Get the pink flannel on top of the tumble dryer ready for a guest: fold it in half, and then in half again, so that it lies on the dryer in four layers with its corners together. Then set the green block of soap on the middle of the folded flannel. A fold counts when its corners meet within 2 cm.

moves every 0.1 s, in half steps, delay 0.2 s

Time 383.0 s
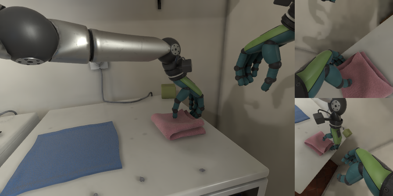C519 R567530346500600500463500593042t515518624i521576625m504575625r487576622l473578609e567487242 L531561373476597498406477477060t515491624i521416625m504416625r488415622l473413609e449495325

L490492498502500492500
L492492498501500494500
L494496499
hold
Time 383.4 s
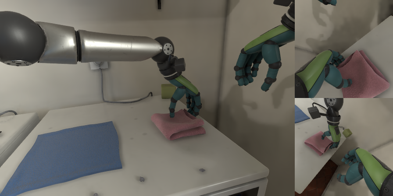C519 R567530346500600500463500593042t515518624i521576625m504575625r487576622l473578609e567487242 L528559373481598499404482477060t515491624i521416625m504416625r488415622l473413609e441496329

hold
L502500501501500498500t500497500i500503500m500503500r500503500l500503500
L502500501500500496500t500495500i500505500m500505500r500505500l500505500
L502502501501500494500t500495500i500505500m500505500r500505500l500505500
L502502501t500495500i500505500m500505500r500505500l500505500
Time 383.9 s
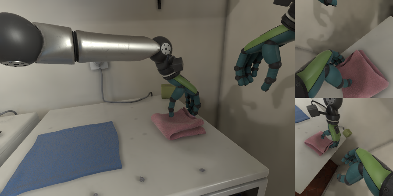C519 R567530346500600500463500593042t515518624i521576625m504575625r487576622l473578609e567487242 L528559373482598500404483477059t515490624i521417625m504416625r488416622l473414609e439496330

L504500500502500496500t500496500i500505500m500505500r500505500l500505500
L506500501503500495500t500496500i500505500m500505500r500505500l500505500
L504502502501500494500t500496500i500505500m500505500r500505500l500505500
L502502501500500496500t500496500i500505500m500505500r500506500l500505500
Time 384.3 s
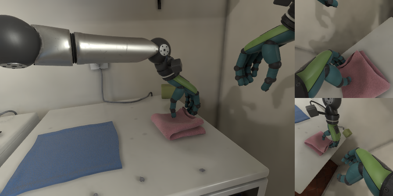C519 R567530346500600500463500593042t515518624i521576625m504575625r487576622l473578609e567487242 L528559373485599500404486477048t515485624i521422625m504422625r488422622l473420609e438497330

L503500499500500496500t500496500i500505500m500505500r500506500l500505500
L503498499502500496500t500496500i500505500m500505500r500506500l500505500
L502500501502500496500t500496500i500505500m500505500r500506500l500505500
L502500501500500496500t500496500i500505500m500505500r500506500l500505500
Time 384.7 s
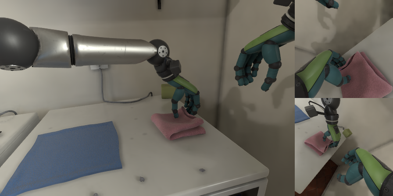C519 R567530346500600500463500593042t515518624i521576625m504575625r487576622l473578609e567487242 L530559373490599501403490477035t515480624i521430625m504429625r488430622l472428609e437498330

L502500501501500494500t500495500i500505500m500505500r500506500l500505500
L502498501t500495500i500505500m500505500r500506500l500505500
L502500501502500496500t500495500i500505500m500505500r500506500l500505500
L502500501502500496500t500495500i500506500m500506500r500506500l500505500
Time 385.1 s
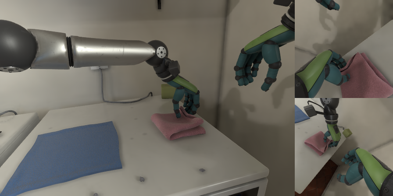C519 R567530346500600500463500593042t515518624i521576625m504575625r487576622l473578609e567487242 L530559373493600502403494477024t515475624i521436626m504436625r488437622l472434609e435499330

L500500500500500496500t500495500i500506500m500506500r500506500l500505500
L502500501500500496500t500495500i500506500m500506500r500506499l500505500
L503500499502500496500t499495500i500506500m500506500r500506499l500505500
L503500499502500496500t499495500i500506500m500506500r500505500l500506500
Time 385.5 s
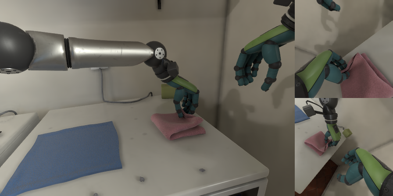C519 R567530346500600500463500593042t515518624i521576625m504575625r487576622l473578609e567487242 L530559373496600503403497476011t516469625i521443626m504443626r488445622l472441609e434499331

Lt500494500i500507499m500506500r500504500l501506500
L499500502501500498500t500493499i500507498m500506499l501505500
Lt500491499
Lt501491497i499505498
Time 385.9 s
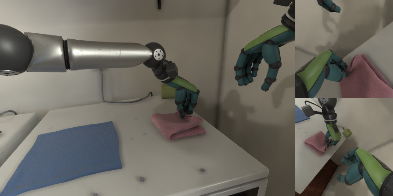C519 R567530346500600500463500593042t515518624i521576625m504575625r487576622l473578609e567487242 L531559373498600503403499477002t515465625i522448626m504449626r488452622l472448609e433500331

Lt502483495i498508497m501506497
L500498500t502477492i498512495m501508496
L498490499500500496500t503476491
L496482500502500492500
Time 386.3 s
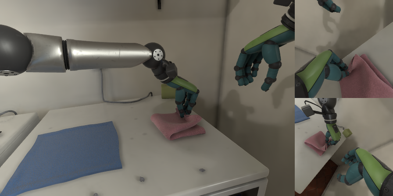C519 R567530346500600500463500593042t515518624i521576625m504575625r487576622l473578609e567487242 L531559373499600504403500477000t514465626i521451625m503451627r488453621l473451609e433500331

L490472498503500488500
L486464496502500486500
L480456495502500486500t502477492
L474456494503500488500e445488514
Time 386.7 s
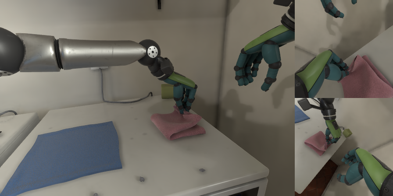C519 R567530346500600500463500593042t515518624i521576625m504575625r487576622l473578609e567487242 L530554373506600505403507477000t515464625i522450625m503451626r488453621l473451609e428500332

L469460492502500490500
L462468491500500491500
L457476488502500492500
L452482488501500494500
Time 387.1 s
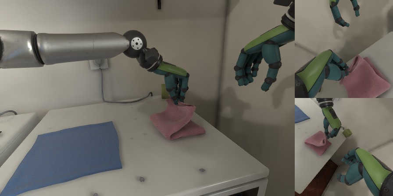C519 R567530346500600500463500593042t515518624i521576625m504575625r487576622l473578609e567487242 L525546372514599508404515477000t515463626i522450626m503451627r488453621l473451609e416499335

L457490488500500496500
L464496492500500496500
L480500495
hold
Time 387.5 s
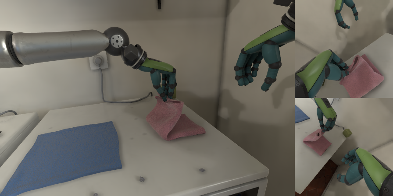C519 R567530346500600500463500593042t515518624i521576625m504575625r487576622l473578609e567487242 L516541370519598509405520477000t515463626i522450626m503451627r488453621l473451609e403499335

hold
hold
hold
hold
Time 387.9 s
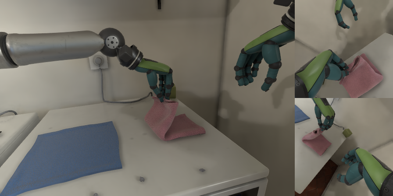C519 R567530346500600500463500593042t515518624i521576625m504575625r487576622l473578609e567487242 L513542369520598508405521477000t515463625i522450626m503451627r488453621l473451609e400499335

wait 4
L513508502
L529520505501500498500
L539532507502500496500
L539538507501500494500
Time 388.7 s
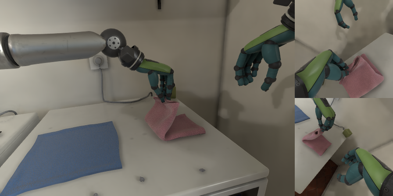C519 R567530346500600500463500593042t515518624i521576625m504575625r487576622l473578609e567487242 L515543369520598508405521477000t515463625i522450626m503451627r488453621l473451609e401499335

L535544506501500494500
L529546505
L524540505502500496500
L518532504
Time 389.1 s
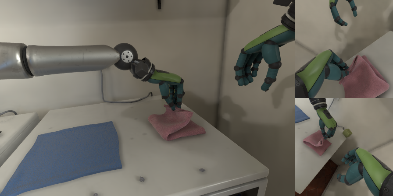C519 R567530346500600500463500593042t515518624i521576625m504575625r487576622l473578609e567487242 L523551371523597509406525477000t515463625i522450626m503451627r488453621l473451609e409504333

L512522503
L508512502
hold
L500502500
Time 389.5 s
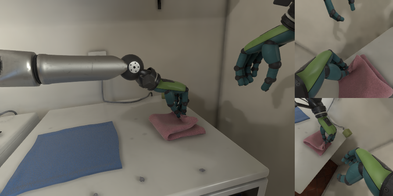C519 R567530346500600500463500593042t515518624i521576625m504575625r487576622l473578609e567487242 L527557371525596509406526477000t515463625i522450626m503451627r488453621l473451609e414507331

hold
hold
L508500502
L514502502
L511500501
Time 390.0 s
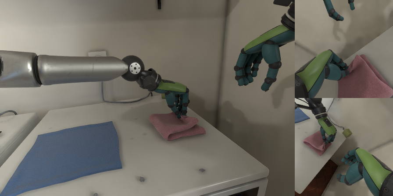C519 R567530346500600500463500593042t515518624i521576625m504575625r487576622l473578609e567487242 L527558371525596510406526477000t515463625i522450626m503451627r488453621l473451609e415508331

hold
hold
hold
L496486498
L492474498e485482508
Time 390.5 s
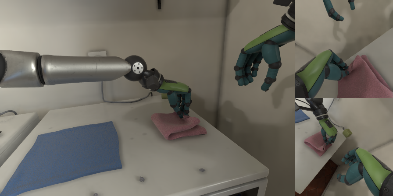C519 R567530346500600500463500593042t515518624i521576625m504575625r487576622l473578609e567487242 L529558372524596510406526477000t515463625i522450626m503451627r488453621l473451609e417508331

L490472498
L493480497
L502498501
L510512502
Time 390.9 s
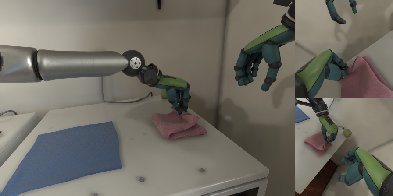C519 R567530346500600500463500593042t515518624i521576625m504575625r487576622l473578609e567487242 L528554371525596510406526477000t515463625i522450626m503451627r488453621l473451609e415505332

L513522502
L511520501
L508516502
L506512501
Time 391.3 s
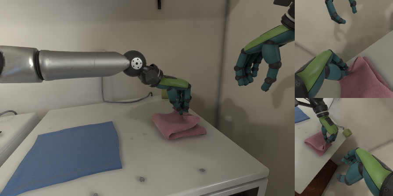C519 R567530346500600500463500593042t515518624i521576625m504575625r487576622l473578609e567487242 L529555372525596510406526477000t515463625i522450626m503451627r488453621l473451609e416506332

hold
hold
hold
hold
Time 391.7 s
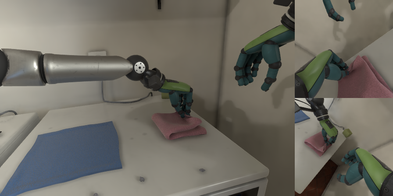C519 R567530346500600500463500593042t515518624i521576625m504575625r487576622l473578609e567487242 L530558372524596510406526477000t515463625i522450626m503451627r488453621l473451609e418507331

Lt502482494i498508497m502503498r499497501l498497501
Lt501502499i500489502m500487501r498483503l497486503
L502500501t500524500i500468502m500469501r499465502l497470502
Lt500533499i500462500m501468499r500467500l502463498
Lt500528499i499474498m501480498r502481498l503475497
Li499487497m501487498r501490498l503488497
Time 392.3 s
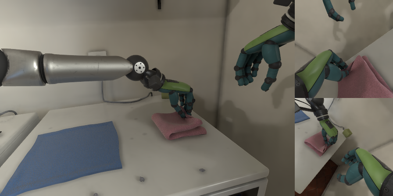C519 R567530346500600500463500593042t515518624i521576625m504575625r487576622l473578609e567487242 L530558372524596510406526477016t515468625i522438628m503437628r486435624l469435613e418507331

Lt500507499r501494499
Li500498499r500495499
Ll500499500
hold
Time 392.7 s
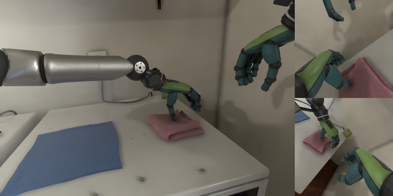C519 R567530346500600500463500593042t515518624i521576625m504575625r487576622l473578609e567487242 L530558372525596510406526477069t515495624i521411626m504412626r487412622l472409609e418507331

L500498500
L503496499
L504494500
L506494501t500499500
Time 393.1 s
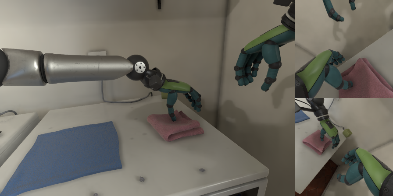C519 R567530346500600500463500593042t515518624i521576625m504575625r487576622l473578609e567487242 L531557372525596510406526477071t515497624i521410625m504411626r487410622l472409608e418507331

L507492503
L507490503
L506486501
L507482499
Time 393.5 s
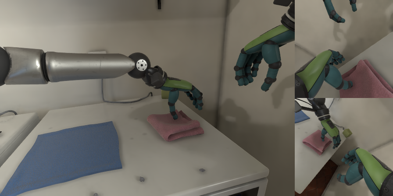C519 R567530346500600500463500593042t515518624i521576625m504575625r487576622l473578609e567487242 L532556372525596510406526477071t515497624i521410625m504411626r487410622l472409608e420506331

L507478499
L509474500
L506472505500498500500
L504472511
